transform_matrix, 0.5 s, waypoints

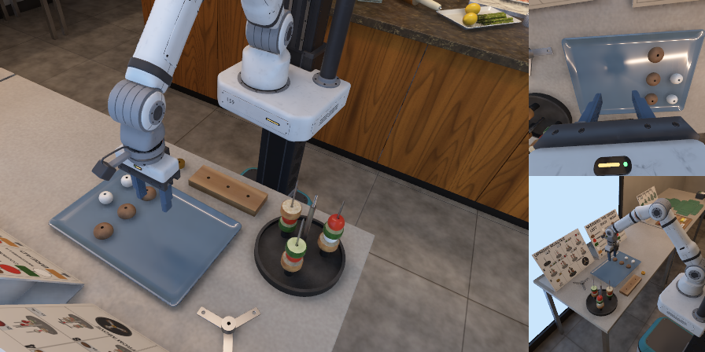R 620 114 139, -1 0 -100, 11 -99 0, 54. Base. Camera 931 534 708, -63 -35 -70, -57 82 10
matrix: 0.994 0.108 -0.006 0.620 0.108 -0.994 -0.001 0.114 -0.006 0.000 -1.000 0.139; gripper: 0.054
base: 0.000 0.000 0.000

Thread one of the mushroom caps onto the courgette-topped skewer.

matrix: 0.994 0.108 -0.002 0.684 0.108 -0.994 -0.004 0.013 -0.003 0.003 -1.000 0.056
